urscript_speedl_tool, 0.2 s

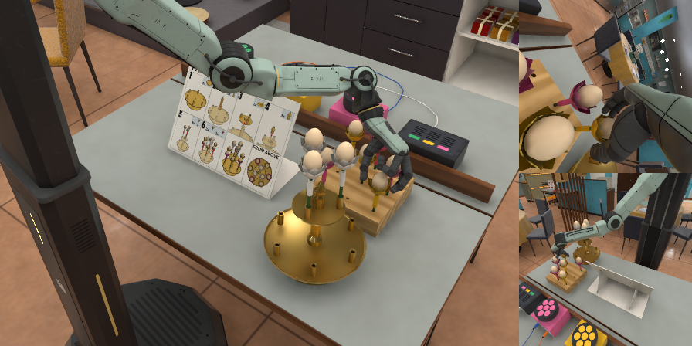R 316 889 989, -24 89 -39, 86 0 -51, 67, tips 19 13 149, 30 99 150, 8 99 150, -13 49 80. Base. Camera 1060, 0 66 75, 100 0 0

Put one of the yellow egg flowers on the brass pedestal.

speedl(in_tool([0.001, -0.003, 0.016, 0.00, 0.00, 0.00]), a=5)
rq_move(106)
set_thumb([0.000, 0.000, 0.000])
set_index([0.000, 0.000, 0.000])
set_middle([0.000, 0.000, 0.000])
set_ring([0.000, 0.000, 0.000])
set_base([0.000, 0.000, 0.00])
